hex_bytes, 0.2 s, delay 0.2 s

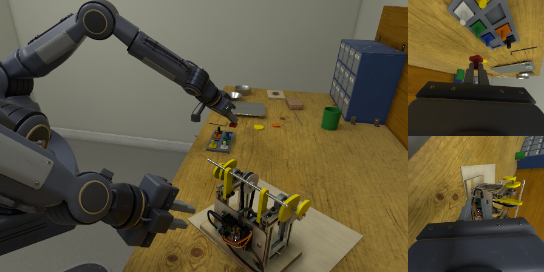R -33 382 423, 60 60 52, 46 -80 39, 22. L 109 392 936, 59 71 39, -55 0 83, 9. Camera 1308, 1 44 90, 100 -1 0

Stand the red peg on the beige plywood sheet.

7D37EE87065A7EF808CD186C6287B594680094CFFF
